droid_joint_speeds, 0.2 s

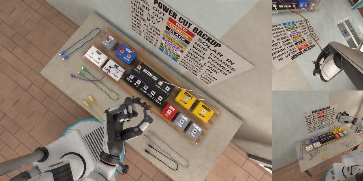R joints 14 -29 119 -77 -60 -6, 585 68 645, 98 6 21, 2 94 -35, 0, tips 25 54 155, 26 79 157, 10 63 91, -14 61 81, -31 59 74. Torso joints 487. Base. Camera 529 49 1277, 7 13 -99, 86 -51 0

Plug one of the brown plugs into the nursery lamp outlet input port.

[-0.02, 0.01, 0.27, 0.19, 0.05, -0.11, 1.00, 0.000, 0.000, 0.000, 0.000, 0.000, 0.000, 0.000, 0.000, 0.000, 0.000, 0.000, 0.000, 0.000, 0.000, 0.000, 0.000, 0.000, 0.000, 0.00]
